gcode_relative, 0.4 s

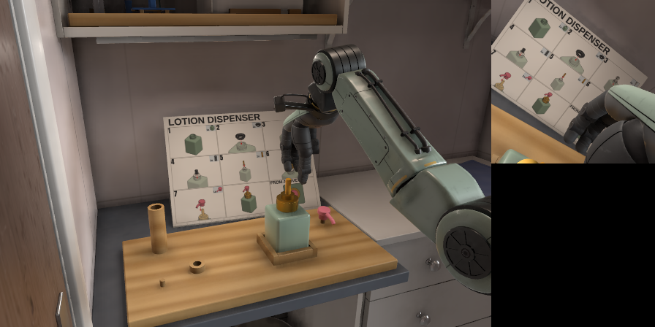R 695 -178 207, 3 -2 -100, 87 -49 4, 46, tips 20 24 149, 31 89 150, 8 88 150, -13 48 79. Base. Camera 180 410 497, 72 -61 -34, -65 -76 -1

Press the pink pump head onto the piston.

G91 G1 X6.7 Y-52.8 Z-30.0 A-2.7 B-1.8 C25.6 S43.1
M100 (thumb) 0.1 -0.1 -0.2
M100 (index) 0.1 -2.3 0.0
M100 (middle) 0.0 -1.0 1.0
